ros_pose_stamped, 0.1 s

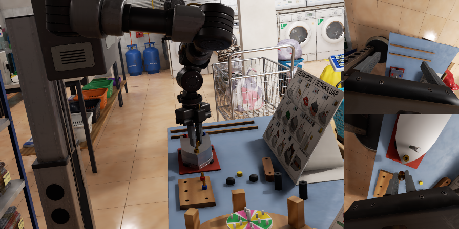R 372 -92 113, 0 0 -100, 82 58 0, 18. L 360 401 328, 0 0 -100, 100 -2 0, 110. Base. Camera 329 -1345 582, -2 96 -28, 99 -2 -12
right_pose: {position: {x: 0.3718, y: -0.0922, z: 0.1131}, orientation: {x: 0.460, y: 0.888, z: -0.001, w: 0.001}}
right_gripper: {position: 0.0175}
left_pose: {position: {x: 0.3599, y: 0.4009, z: 0.3278}, orientation: {x: -0.715, y: -0.699, z: 0.000, w: 0.002}}
left_gripper: {position: 0.1100}
base: {forward: 0.0000, left: 0.0000, turn_left: 0.000}

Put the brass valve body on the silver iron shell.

right_pose: {position: {x: 0.3714, y: -0.0576, z: 0.1080}, orientation: {x: 0.460, y: 0.888, z: 0.001, w: 0.001}}
right_gripper: {position: 0.0116}
left_pose: {position: {x: 0.3598, y: 0.4006, z: 0.3279}, orientation: {x: -0.715, y: -0.699, z: 0.000, w: 0.002}}
base: {forward: 0.0001, left: 0.0000, turn_left: 0.001}
